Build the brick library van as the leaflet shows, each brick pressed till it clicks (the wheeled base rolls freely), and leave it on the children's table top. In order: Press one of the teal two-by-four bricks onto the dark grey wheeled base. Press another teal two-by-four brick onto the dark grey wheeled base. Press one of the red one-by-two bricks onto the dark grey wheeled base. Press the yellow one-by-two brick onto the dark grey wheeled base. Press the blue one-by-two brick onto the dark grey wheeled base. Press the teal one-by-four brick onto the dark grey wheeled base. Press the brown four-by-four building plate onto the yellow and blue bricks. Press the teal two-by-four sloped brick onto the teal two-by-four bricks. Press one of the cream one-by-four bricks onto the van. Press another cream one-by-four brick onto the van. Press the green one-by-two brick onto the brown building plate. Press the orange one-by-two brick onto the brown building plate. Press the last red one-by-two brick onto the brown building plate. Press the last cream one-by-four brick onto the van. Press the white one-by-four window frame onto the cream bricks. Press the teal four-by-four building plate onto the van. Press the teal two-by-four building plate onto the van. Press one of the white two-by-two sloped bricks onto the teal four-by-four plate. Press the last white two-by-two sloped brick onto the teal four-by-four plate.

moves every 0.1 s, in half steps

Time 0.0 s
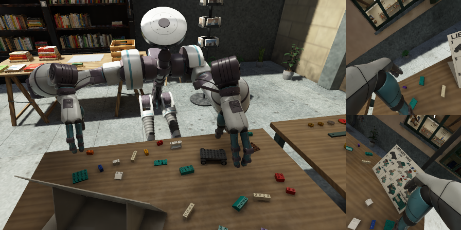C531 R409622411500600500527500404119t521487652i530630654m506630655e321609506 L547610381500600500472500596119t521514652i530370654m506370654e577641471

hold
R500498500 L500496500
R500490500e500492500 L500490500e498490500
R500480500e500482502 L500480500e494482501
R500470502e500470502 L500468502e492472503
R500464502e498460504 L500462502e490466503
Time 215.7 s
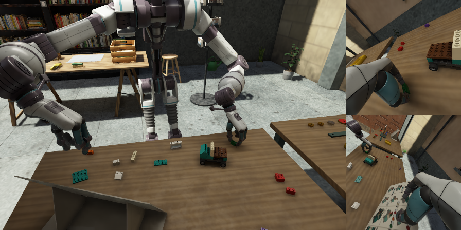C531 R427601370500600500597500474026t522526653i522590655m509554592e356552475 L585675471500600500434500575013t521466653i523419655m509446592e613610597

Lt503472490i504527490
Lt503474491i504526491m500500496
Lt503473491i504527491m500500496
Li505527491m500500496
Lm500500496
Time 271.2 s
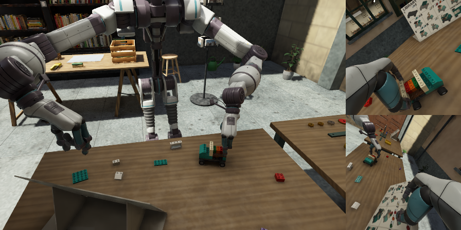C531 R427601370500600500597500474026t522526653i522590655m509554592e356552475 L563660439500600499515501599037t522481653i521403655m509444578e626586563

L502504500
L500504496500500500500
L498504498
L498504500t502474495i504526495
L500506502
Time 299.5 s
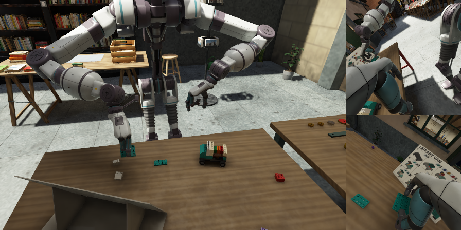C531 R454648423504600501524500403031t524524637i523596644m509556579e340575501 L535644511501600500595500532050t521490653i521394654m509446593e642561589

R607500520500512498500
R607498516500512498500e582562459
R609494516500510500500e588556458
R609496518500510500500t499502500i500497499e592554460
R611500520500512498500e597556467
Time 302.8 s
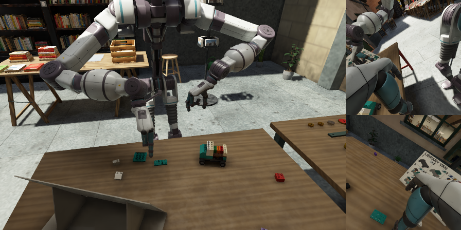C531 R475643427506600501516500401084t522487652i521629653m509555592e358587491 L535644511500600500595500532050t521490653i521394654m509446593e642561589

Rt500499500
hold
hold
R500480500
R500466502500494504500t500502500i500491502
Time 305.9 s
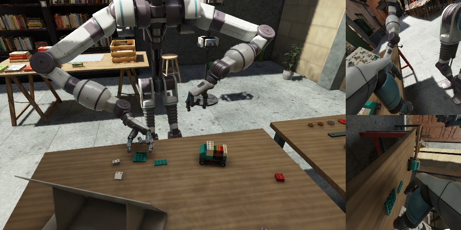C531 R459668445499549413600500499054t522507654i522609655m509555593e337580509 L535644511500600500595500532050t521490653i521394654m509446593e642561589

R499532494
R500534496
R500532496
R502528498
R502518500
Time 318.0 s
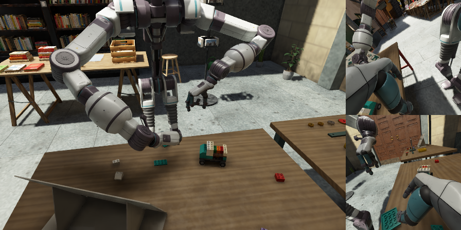C531 R496665459501575566600500499029t521524653i522593655m509555588e385565462 L536645511500600500595500532050t521490653i521394654m509446593e642562590

Rm500499505
hold
Rm500500502
hold
R500498498t501496500i500504499
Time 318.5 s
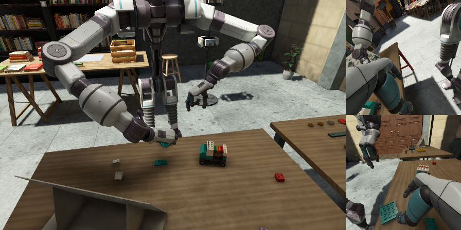C531 R493663457501581558600500498031t521523653i521593655m509554593e381559463 L536644511500600500595500532050t521490653i521394654m509446593e642561589

R500496504502496500500t501493500i500507499
R501494514514476501500t500490500i500510500
R503498528528456505500t500490500i500510500
R508508539537442509500e627542474
R510512541541436514500i500503500e651546476
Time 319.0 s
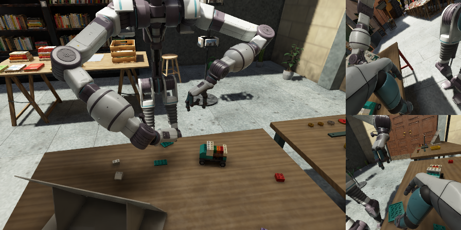C531 R492663463484571568597501522049t521511653i521606654m509555593e394565459 L535644512501600500595499532050t521490653i521394654m509446593e642562589

R510516545539436516500e655564492
R508522547536440519500e646570508
R503526536523458516500e609554512
R501528516511478509500e565532510
R496518502e526514506
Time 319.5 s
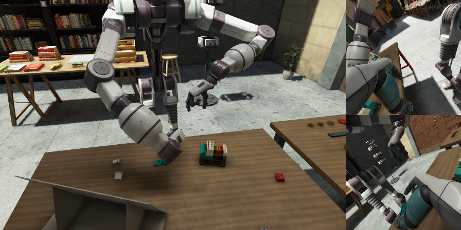C531 R492667471449551570581500559051t522510653i521606655m509555593e422577460 L536644511500600500595500532050t521490653i521394654m509446593e642561589

hold
R498504502
hold
hold
hold
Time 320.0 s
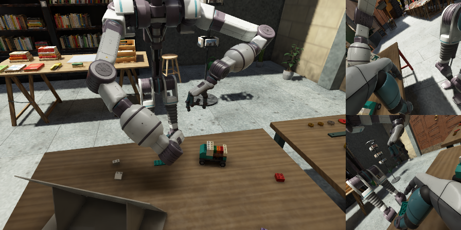C531 R492668472448550570580501559051t522510653i521606655m509555593e424578460 L535644511500600500595500532050t521490653i521394654m509446593e642562589

hold
hold
R502512504
R503524508
R503534508
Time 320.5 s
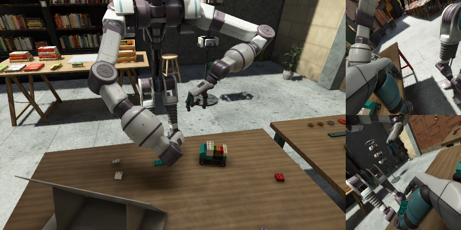C531 R492670472448550570580501559051t522510653i521606655m509555593e425580461 L535644511500600500595500532050t521490653i521394654m509446593e642561589

R500532504
R498530500
R498526502
R500516500
R500508500
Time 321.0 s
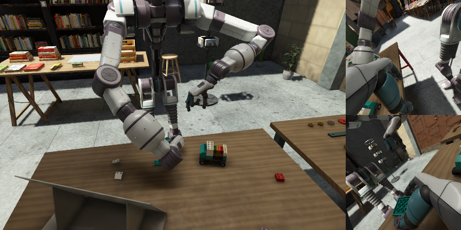C531 R492677473448550570580500559051t522510653i522606655m509555593e428585464 L535644511501600500595500532050t521490653i521394654m509446593e642561589

Re506496499
R498504502
Rt498500500
hold
Ri498500500
Rt497501500
hold
Rt497501500i498500500
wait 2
R498502502
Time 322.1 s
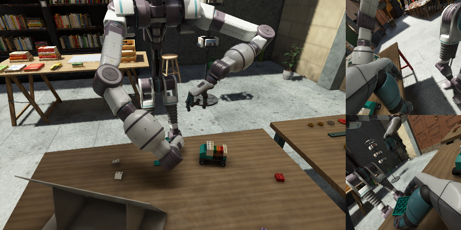C531 R492677473448550570580500559051t522509653i522606655m509555593e428584463 L535644512500600500595500532050t521490653i521394654m509446593e642561589

Rt498504500i499497500
Rt499507500i500494500
R498502500t499511500i500490500
Rt499511500i500489500
Rt499502500i500499500
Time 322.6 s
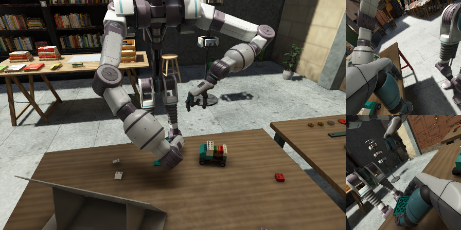C531 R492677473448550570580500559039t522518653i522599655m509555593e428584463 L535644511500600500595500532050t521490653i521394654m509446593e642561589

Rt499504499i500496499m500500498
Rt500508499i501492499m500499496
R500500500
R504486496t499510499i500490499m500500496
R509472493498500498500m500500496
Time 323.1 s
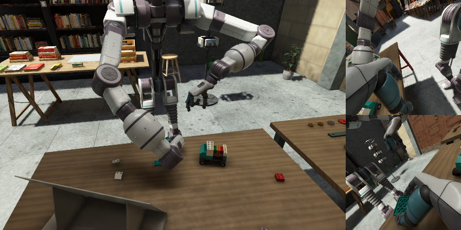C531 R492675473448550569580501560037t521519653i522598654m509554588e428584463 L535644511500600500595500532050t521490653i521394654m509446593e642561589

R511464487489504493500t500510499m500500496
R509468487477508484500t501510499m500500496
R507476485464514477500e410442478
R508480483455520470500m500500496e389438484
R510484483447522467500e380440493
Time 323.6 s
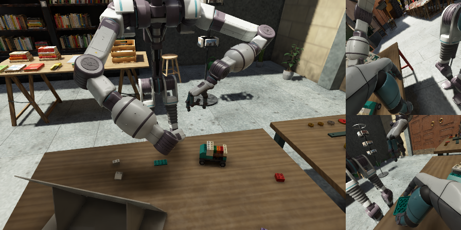C531 R496670468465575557586502551037t521519653i521598654m509554582e412572458 L535644511500600500595500532050t521490653i521394654m509446593e642561590

R512486483445522467500m500500497e381446503
R511486485443522469500m500501498e391450508
R511488489442522473500e403450511
R511486489440522474500e419444511
R511488491442520477500e442438503
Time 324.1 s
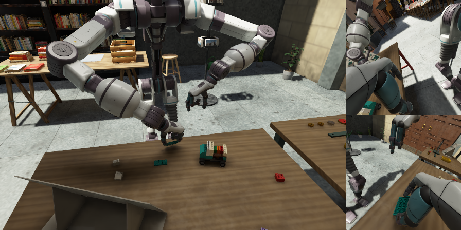C531 R500668462492598516594503534037t521519653i521598654m509555579e388558459 L535644511500600500595500532050t521490653i521394654m509446593e642561590

R511490493454516480500e466442497
R508496499467512485500e495446489
R506498499475508490500e503460490
R504500500477508492500e488494503
R504504502476508494500e464542523
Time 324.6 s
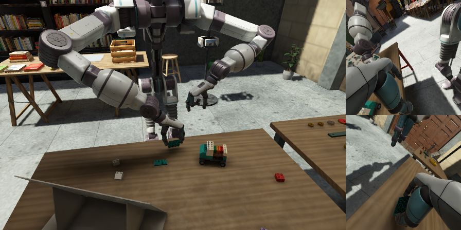C531 R502668461502599489597501524037t522519653i521598654m509555579e384548458 L536645511500600500595500532050t521490653i521394654m509446593e642562589

R504502500472508493500e444582545
R504502498469510493500
R502506498467512493500
R504504496465512493500
R506506497458514494500
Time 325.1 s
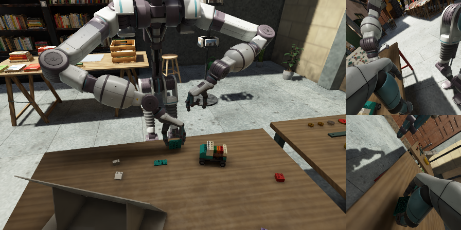C531 R504668459505593463599501515037t522519653i521598654m509555579e372569470 L535644511500600500595500532050t521490653i521394654m509446593e642561589

R508508499450516493500
R508510497444518495500
R509508495440520494500e503612575
R513510493438520498500e520606570
R514512495436520500500e534602565
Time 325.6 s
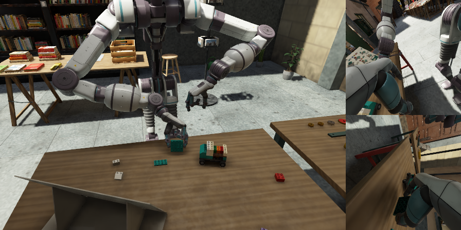C531 R506669456499566425600501499037t522519653i521598654m509555579e371595487 L535644511500600500595500532050t521490653i521394654m509446593e642561589

R512512497444518501500
R508518501458514502500
R504520502474508502500
R500526502
R498524502496502502500
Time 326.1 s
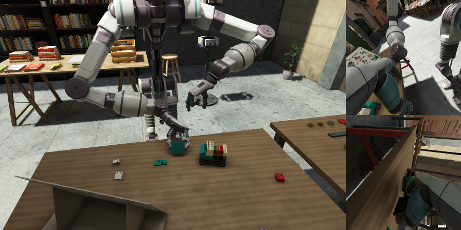C531 R507672455492545411600500491037t522519653i521598654m509555579e377609496 L535644511500600500595500532050t521490653i521394654m509446593e642561589

R500518504
R501510506
R499506506
R499506506
R501506506
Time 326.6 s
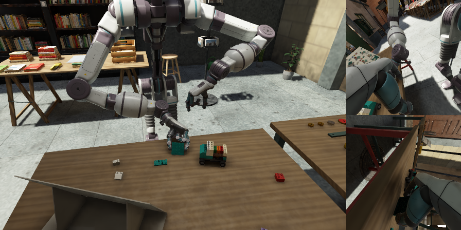C531 R507674456491545411600500490037t522519653i521598654m509555579e378610498 L535644511500600500595500532050t521490653i521394654m509446593e642561589

R501506506
hold
Rt501505500i501495500
Rt500498500i500502500m500500501
Rt499490501i499509501m500499505
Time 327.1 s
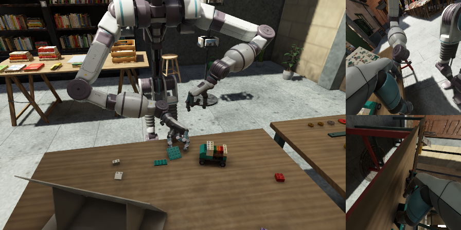C531 R508675457491545411600500490032t522522653i522595654m509555580e378611498 L535644511500600500595500532050t521490653i521394654m509446593e642561589

Rt499489500i499511500m500500507
Rt500489500i500510500m500500507
Rt500489500i500511500m500500507
Rt500490500i500509500m500500506
hold
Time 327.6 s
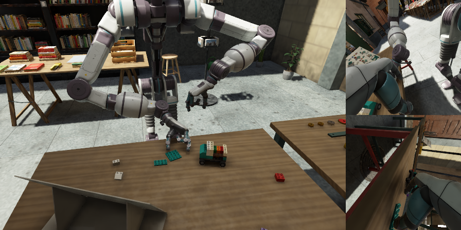C531 R508675457491545411600500490056t522506653i521611654m509554591e378611498 L535644511500600500595500532050t521490653i521394654m509446593e642561589

Rm500500502
Rm500500501
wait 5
R500498500
R500494500
R500488500
R500482500
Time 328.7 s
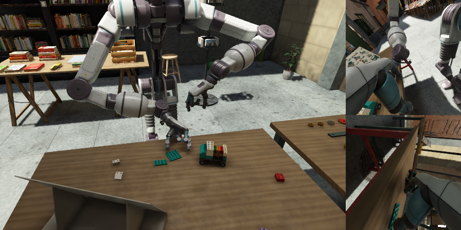C531 R508674457491545411600500490059t521504653i521612654m509555592e378611498 L535644511500600500595500532050t521490653i521394654m509446593e642561589

R500476500e497488490
R500470500e495486487
R498464500e493486487
R498466500
R500470500
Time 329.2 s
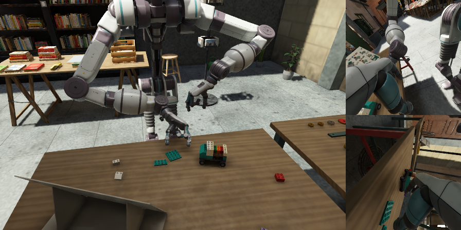C531 R507666457491545411600500490059t521504653i521612654m509555592e376608496 L535644511500600500595500532050t521490653i521394654m509446593e642562589

R500480498
hold
hold
R500500500
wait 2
Lt500501500i500499500
Lt500506501i500493501
Lt500514501i500486501
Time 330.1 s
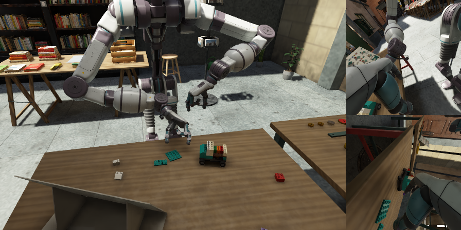C531 R507664457491545411600500490059t521504653i521612654m509555592e376607495 L535644511500600500595500532053t521492653i521391655m509446593e642561589

Lt501519499i501484499
Lt500517498i501485497
hold
hold
hold
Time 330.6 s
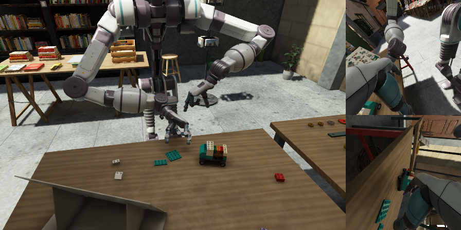C531 R507664457491545411600500490059t521504653i521612654m509555592e376607495 L535644511500600500595500532085t521514652i522371653m509446593e642561589

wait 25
R502478500
R502456496504498500500 L498500498500498500500
R495440486522494498500e477448466 L493502489500490500500
R480444478542490498500e454414450 L486508477500480500500t500494501i499509502
R443454487556488497500e418384456 L476516454500464500500t500491501i499512502
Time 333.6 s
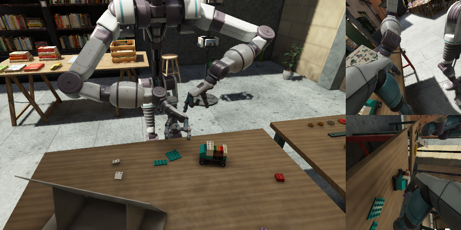C531 R506654455495557418600500494059t521504653i521612654m509555592e372598489 L534645509500600500592500538083t521512652i522373653m509446593e642563588

R405472505562484498500 L466524433500448500500t500489501i500514502
R376482519556484499500 L451528419498436500500t500489500i500511500
R365486526546486500500 L444528412498432500500t500489500i500511500
R362490533538488502500 L442532408498430500500t500489500i500510498
R364486540532490501500 L445532404496430498500t500490499i501510492
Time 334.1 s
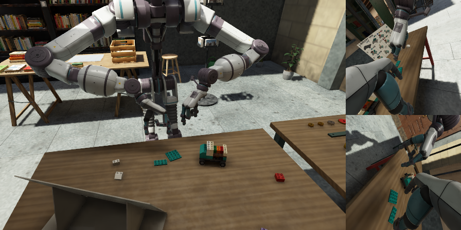C531 R478650461503585448600500507059t521504653i521612654m509555592e343567492 L523652489500600502561499579054t521494653i521393654m509446593e631584577

R366486542530490503500 L447528405496428498500t500490494i500505496
R370488542528490503500 L450524409496430498500t501494495i501503494
R378488537526490504500 L455522420496436498500t500496494
R388490534524492504500 L456522428496442496500t500500498e399582446
R395492532522492504500 L458520432496444496500t500499497e397570444
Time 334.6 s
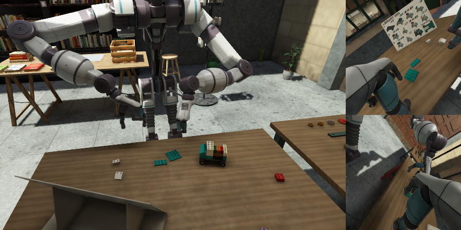C531 R447647472505594467599500515059t521504653i521612654m509555592e323542510 L511658468499600501508499600040t522484647i522401646m509446593e607610564

R395496532522492504500 L458520430496446496500t499499498
R393498532522492504500 L458522430498446498500t500499498
R384498535524490506500 L457526426498446498500
R372498540526490506500 L456532428498446496500
R370496540526490506500 L468538451498462496500e413528462
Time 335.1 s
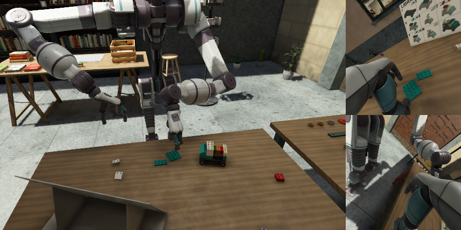C531 R419646482503599485597500523059t521504653i521612654m509555592e313531531 L501664450499600501462499592039t522483644i523401646m509446593e578624550

R374494537526490506500 L484538478498482498500e459512484
R401494531522492506500e485484555 L500528496498496498500
R430492524516494505500 L502512500
R461496512
hold
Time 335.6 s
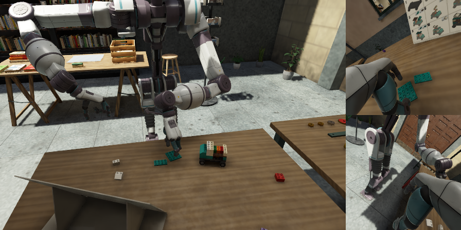C531 R398644489501600498596499529059t521504653i521612654m509555592e309527544 L499670447500600500455500589039t522483644i523401646m509446593e573626548

hold
hold
hold
hold
L504510502
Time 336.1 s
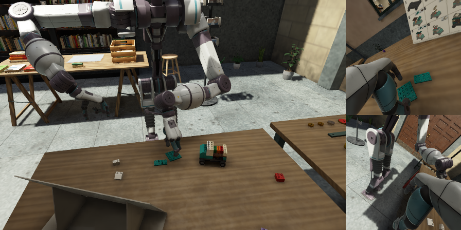C531 R397645489500600499596500529059t521504653i521612654m509555592e309527544 L499670447500600500455500589039t522483644i523401646m509446593e573626548

L508522505
L508532505
L506530503
L504528500
L504524500
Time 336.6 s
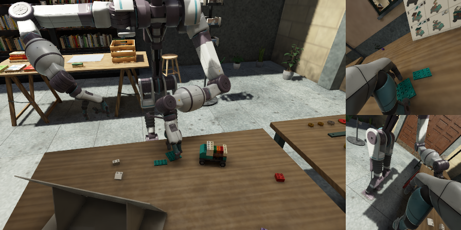C531 R397645489500600499596500529059t521504653i521612654m509555592e309527544 L501676448500600500455500589039t522483644i523401646m509446593e573627551

L502518502
L502514502
L502514502
L502516502t501498497i500502497
Lt502495492i501506492
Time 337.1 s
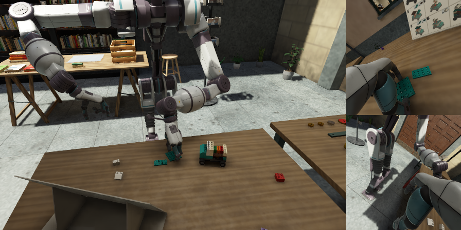C531 R397645490500600499596500529059t521504653i521612654m509555592e309527544 L501678448500600500455500589039t522482644i522400646m509446593e573627552

L502516502t502495492i502506492
Lt501496494i501503497
Lt499499503i500503503m500500499
Lt499498504i500505503m500500497
Lm500501496
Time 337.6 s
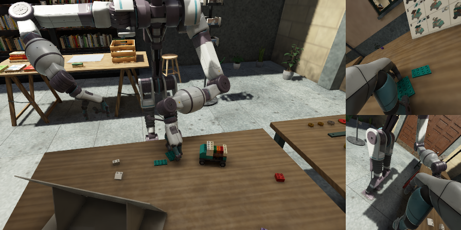C531 R397645489500600499596500529059t521504653i521612654m509555592e309527544 L501679448500600500455500589034t523479638i523404640m509446592e573628552

Lm500500496
R500500498 L502502500m500500496
L502494502
L502484502e509494495
L500474502t500497499i501503499m500500499
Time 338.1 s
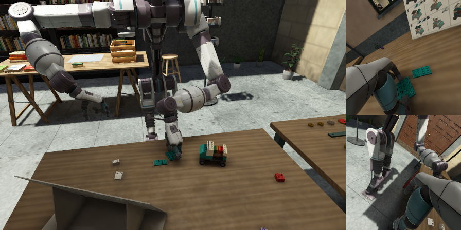C531 R397645489500600499596500529059t521504653i521612654m509555592e309527544 L501678448500600500455500589032t523478640i523406641m509446586e574628552

L500470500i500503499m500500499
L498472502t500496498m500500498
L500472500t500495499i500505499m500499497
L502470498
L502470496t501494499i501506498m500499497
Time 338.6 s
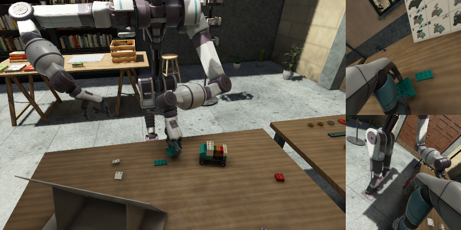C531 R397645489500600499596500529059t521504653i521612654m509555592e309527544 L501670448500600500455500589032t523478640i523406641m509445583e575626550

L504472498500502500500t501493498i501507498m500500497
L504472498m500500497
L506472501500502500500e513490491
L506472499500502500500e513488491
L508476501500502500500e514490495
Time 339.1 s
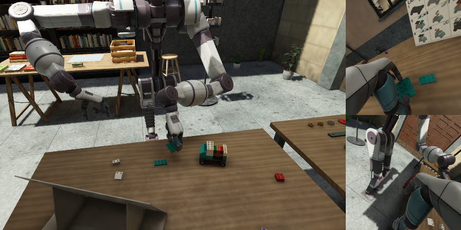C531 R397645489500600499596500529059t521504653i521612654m509555592e309527544 L502664448500600499456501590032t524478639i523406641m509445580e577624549

L508476501500504502500
L512476501
L516474497500504500500
L516472496500504500500
L522470496502508502500
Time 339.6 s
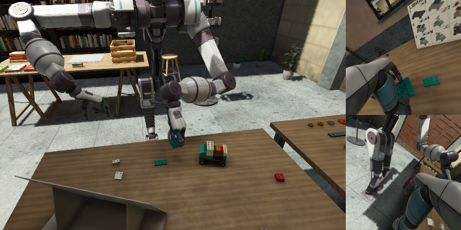C531 R397645489500600499596500529059t521504653i521612654m509555592e309527544 L505657448500600499459501591032t524478639i523406641m509445580e581622548

L535466495500510502500
L557464493500516504500
L581464489499524506500e590452526
L604470486499532506500e607440538
L612480486497534508500e610434550
